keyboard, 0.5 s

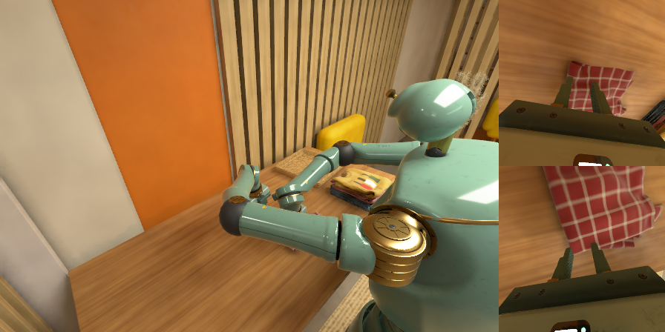R 117 645 609, 10 98 19, 72 -20 66, 34. L 10 648 726, 20 98 9, 72 -21 66, 34. Base. Camera 1477, -3 50 87, 100 6 0

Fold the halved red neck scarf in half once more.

R> d45 r14 w26 k1 j5 L> d34 r2 w33 k2 j5
